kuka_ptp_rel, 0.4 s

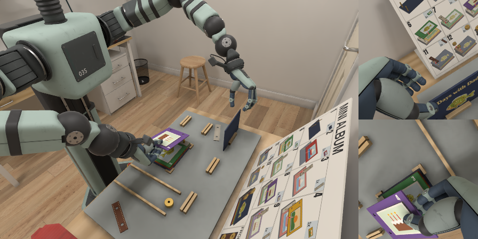R joints 109 59 55 120 32 -10 67, 447 -116 91, 16 95 -26, 7 -27 -96, 1, tips 13 30 104, 17 44 105, 4 43 105, -11 44 101. L joints 114 29 47 82 19 -10 -26, 633 99 133, -7 -42 -91, -99 17 0, 30, tips 12 -18 105, 18 -60 106, 3 -61 106, -10 -61 102. Torso joints 752. Base. Camera 709 -464 534, -37 68 -63, 91 42 -8

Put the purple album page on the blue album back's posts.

R: PTP_REL {A1 -1.67, A2 -0.98, A3 -0.57, A4 -1.65, A5 -1.12, A6 -0.17, A7 -0.14}
R: GRIP(0.6)
L: PTP_REL {A1 -0.04, A2 -0.04, A3 0.00, A4 0.06, A5 -0.03, A6 0.12, A7 0.03}
L: GRIP(30.1)
